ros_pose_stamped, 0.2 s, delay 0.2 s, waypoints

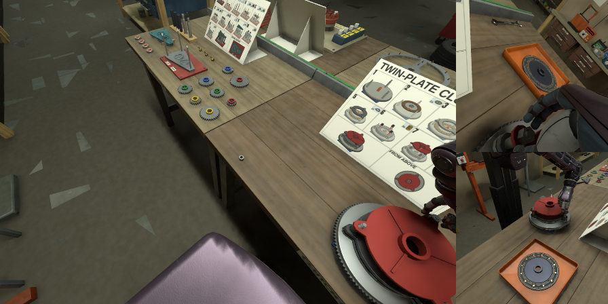R 564 -171 975, -1 0 -100, 14 -99 -1, 28, tips 13 19 105, 20 60 106, 6 59 105, -8 34 55, -18 33 49. Base. Head 50 55. Camera 98 54 1429, 37 44 -82, 77 -64 0
pose: {position: {x: 0.5638, y: -0.1713, z: 0.9751}, orientation: {x: -0.997, y: -0.071, z: 0.004, w: 0.002}}
gripper: {position: 0.0280}
thumb: {thumb_x: 0.0126, thumb_y: 0.0189, thumb_z: 0.1046}
index: {index_x: 0.0200, index_y: 0.0596, index_z: 0.1056}
middle: {middle_x: 0.0056, middle_y: 0.0595, middle_z: 0.1052}
ring: {ring_x: -0.0080, ring_y: 0.0338, ring_z: 0.0548}
little: {little_x: -0.0179, little_y: 0.0330, little_z: 0.0494}
base: {forward: 0.0000, left: 0.0000, turn_left: 0.000}
head: {pan: 0.872, tilt: 0.958}

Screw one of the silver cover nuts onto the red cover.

pose: {position: {x: 0.5641, y: -0.1717, z: 0.9752}, orientation: {x: -0.953, y: -0.304, z: 0.003, w: 0.003}}
gripper: {position: 0.0284}
thumb: {thumb_x: 0.0124, thumb_y: 0.0181, thumb_z: 0.1046}
index: {index_x: 0.0199, index_y: 0.0595, index_z: 0.1057}
middle: {middle_x: 0.0056, middle_y: 0.0594, middle_z: 0.1052}
ring: {ring_x: -0.0081, ring_y: 0.0336, ring_z: 0.0552}
little: {little_x: -0.0174, little_y: 0.0327, little_z: 0.0499}
base: {forward: 0.0000, left: 0.0002, turn_left: 0.000}
